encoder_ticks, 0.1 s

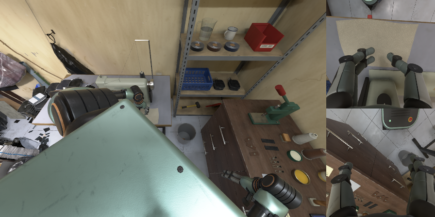R joints -11 0 121 0 -110 -90, 345 -238 949, 0 0 -100, 0 100 0, 126, tips 0 -75 146, 12 74 147, -12 74 147. L joints -32 58 103 52 -65 -33, 286 473 882, 0 -1 -100, -71 71 -1, 27, tips 0 23 146, 12 -21 147, -12 -21 147. Torso joints 875. Camera 100 51 1623, 37 38 -84, 72 -70 0
1921,2051,3426,2050,796,1025,126,0,-75,146,12,74,147,-12,74,147,1687,2706,3220,2645,1303,1672,27,0,23,146,12,-21,147,-12,-21,147,875

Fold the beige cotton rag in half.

1921,2051,3426,2050,796,1025,126,0,-75,146,12,74,147,-12,74,147,1688,2702,3219,2643,1302,1670,24,0,20,145,12,-19,146,-12,-18,146,875
